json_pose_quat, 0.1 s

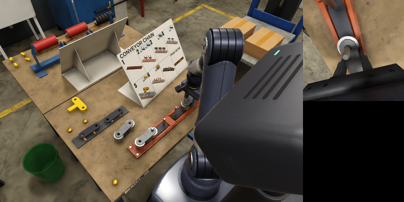R 333 -280 32, 0 0 -100, 100 -2 0, 35. Base. Camera -18 335 858, 46 -45 -77, -70 -71 0
{"arm": {"position": [0.333, -0.280, 0.032], "rotation": [0.001, 0.713, 0.702, -0.001], "gripper": 0.035}, "base": [0.000, 0.000, 0.000]}

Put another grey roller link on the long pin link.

{"arm": {"rotation": [0.001, 0.712, 0.702, -0.001], "gripper": 0.062}}
